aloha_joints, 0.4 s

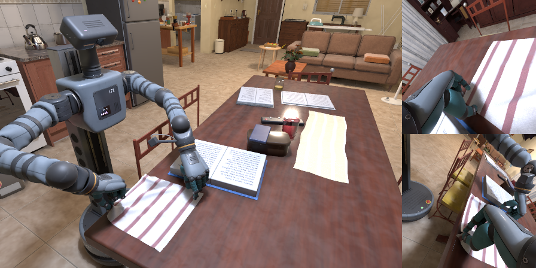R joints 86 68 -82 78 125 -85 -78, 428 -296 31, 0 2 -100, 4 100 2, 0, tips 15 31 123, 19 45 124, 6 45 62, -10 43 56, -22 42 51. L joints 88 -11 -84 35 74 -55 16, 603 -123 20, 1 0 -100, -85 53 -1, 25, tips 13 -19 125, 15 -74 125, 6 -44 74, -10 -40 66, -21 -39 59. Torso joints 560. Camera 906 -600 568, -42 75 -50, 87 50 1
[1.531, -0.186, -1.474, 0.604, 1.290, -0.954, 0.275, 0.26, 0.013, -0.019, 0.125, 0.015, -0.074, 0.125, 0.006, -0.044, 0.074, -0.010, -0.040, 0.066, -0.021, -0.039, 0.059, 1.494, 1.180, -1.438, 1.358, 2.179, -1.483, -1.369, 0.00, 0.015, 0.031, 0.123, 0.019, 0.045, 0.124, 0.006, 0.045, 0.062, -0.010, 0.043, 0.056, -0.022, 0.042, 0.051, 0.560]

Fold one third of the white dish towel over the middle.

[1.585, -0.054, -1.485, 0.900, 1.331, -1.005, 0.306, 0.24, 0.015, -0.021, 0.125, 0.015, -0.074, 0.125, 0.006, -0.043, 0.074, -0.010, -0.040, 0.066, -0.021, -0.039, 0.059, 1.488, 1.184, -1.422, 1.367, 2.174, -1.488, -1.362, 0.00, 0.016, 0.044, 0.120, 0.020, 0.033, 0.118, 0.006, 0.045, 0.063, -0.011, 0.044, 0.055, -0.022, 0.042, 0.051, 0.559]
